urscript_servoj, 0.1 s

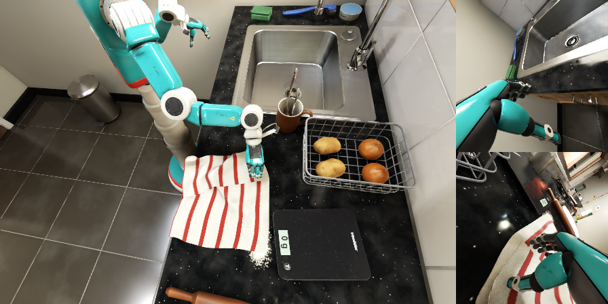R joints -7 42 40 69 0 -83 80, 127 -536 29, -2 -2 -100, -52 -86 2, 54, tips 10 -1 82, 14 63 83, 3 63 83, -8 63 80, -18 62 71. L joints 17 -2 -53 129 -21 -115 42, 253 -25 129, 0 0 -100, -100 0 0, 63, tips 10 8 81, 14 -69 82, 3 -70 83, -8 -70 80, -19 -69 68. Torso joints 449. Camera -58 -731 625, 21 43 -88, 81 -58 -9
servoj([-0.1237, 0.7267, 0.6933, 1.1985, -0.0010, -1.4415, 1.4022]) # right
rq_move(39) # right
set_thumb([0.010, -0.001, 0.082]) # right
set_index([0.014, 0.063, 0.083]) # right
set_middle([0.003, 0.063, 0.083]) # right
set_ring([-0.008, 0.063, 0.080]) # right
set_little([-0.018, 0.062, 0.071]) # right
servoj([0.3006, -0.0383, -0.9318, 2.2493, -0.3712, -2.0080, 0.7251]) # left
rq_move(0) # left
set_thumb([0.010, 0.008, 0.081]) # left
set_index([0.014, -0.069, 0.082]) # left
set_middle([0.003, -0.070, 0.083]) # left
set_ring([-0.008, -0.070, 0.080]) # left
set_little([-0.019, -0.069, 0.068]) # left
set_torso([0.449])

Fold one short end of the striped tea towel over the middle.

servoj([-0.1191, 0.7318, 0.6855, 1.1826, 0.0039, -1.4460, 1.3882]) # right
rq_move(38) # right
set_index([0.014, 0.062, 0.082]) # right
set_little([-0.019, 0.063, 0.070]) # right
